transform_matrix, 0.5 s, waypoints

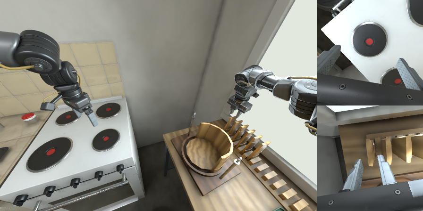R 685 -437 214, 13 -22 -97, -87 -49 -1, 30. L 443 363 342, 0 0 -100, 41 91 0, 110. Base. Camera 136 8 683, 78 7 -62, 9 -100 0
right matrix: 0.471 -0.873 0.128 0.685 -0.846 -0.488 -0.216 -0.437 0.251 -0.006 -0.968 0.214; gripper: 0.030
left matrix: -0.910 0.415 0.000 0.443 0.415 0.910 0.001 0.363 0.000 0.001 -1.000 0.342; gripper: 0.110
base: 0.000 0.000 0.000

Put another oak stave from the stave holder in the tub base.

right matrix: 0.379 -0.920 0.102 0.688 -0.890 -0.393 -0.232 -0.445 0.253 -0.003 -0.967 0.209
left matrix: -0.910 0.415 0.000 0.443 0.415 0.910 0.001 0.363 0.000 0.000 -1.000 0.342
